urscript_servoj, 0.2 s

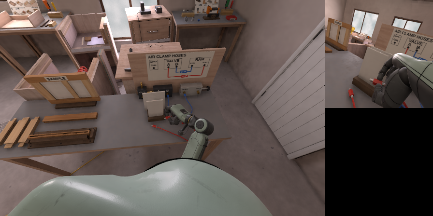R joints 0 1 118 54 -85 -33, 495 211 920, -2 49 -87, 61 70 38, 3, tips 23 40 128, 26 69 132, 8 55 74, -14 52 66. Torso joints 629. Base. Head 28 53. Camera 95 35 1601, 53 28 -80, 47 -88 0
servoj([-0.0050, 0.0113, 2.0595, 0.9507, -1.4826, -0.5775])
rq_move(249)
set_thumb([0.023, 0.040, 0.128])
set_index([0.026, 0.069, 0.132])
set_middle([0.008, 0.055, 0.074])
set_ring([-0.014, 0.052, 0.066])
set_torso([0.629])
set_base([0.000, 0.000, 0.0000])
set_head([0.4949, 0.9298])

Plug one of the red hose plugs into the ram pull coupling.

servoj([-0.0011, 0.0137, 2.0625, 0.9277, -1.4731, -0.5494])
rq_move(255)
set_thumb([0.025, 0.051, 0.123])
set_index([0.027, 0.058, 0.125])
set_middle([0.008, 0.054, 0.075])
set_ring([-0.014, 0.052, 0.067])
set_base([0.000, 0.000, -0.0001])
